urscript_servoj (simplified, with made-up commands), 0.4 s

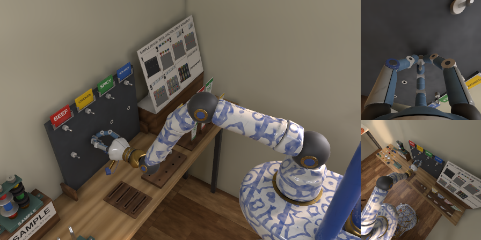R joints -13 69 8 84 19 -66 -16, 791 152 185, 100 -3 -1, 1 0 100, 12, tips 0 -14 147, 12 7 146, -12 6 146. Torso joints 591. Base. Camera 38 791 1088, 39 -65 -65, -86 -51 0
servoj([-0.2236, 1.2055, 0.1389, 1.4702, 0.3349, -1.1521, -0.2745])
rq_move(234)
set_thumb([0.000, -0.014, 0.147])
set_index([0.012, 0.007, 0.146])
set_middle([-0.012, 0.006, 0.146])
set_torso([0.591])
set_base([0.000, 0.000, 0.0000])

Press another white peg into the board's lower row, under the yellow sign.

servoj([-0.2222, 1.2171, 0.1372, 1.4409, 0.3337, -1.1341, -0.2782])
rq_move(255)
set_thumb([0.000, 0.001, 0.139])
set_index([-0.004, -0.004, 0.136])
set_middle([0.004, -0.003, 0.136])
